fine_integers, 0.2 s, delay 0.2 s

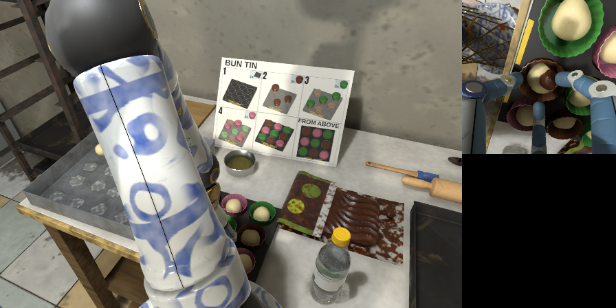R 303 155 57, 0 0 -100, 99 -14 0, 47, tips 0 -32 146, 28 16 146, -27 16 146. Base. Camera -69 -81 706, 70 32 -64, 40 -92 -3
30273,15515,5699,-23699,-20618,-50,4713,0,-3152,14622,2779,1613,14602,-2689,1550,14641,0,0,0

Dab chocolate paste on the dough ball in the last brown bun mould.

31039,13724,5912,-23829,-20732,1040,4797,0,-3179,14619,2795,1640,14592,-2734,1562,14637,6,-3,-1
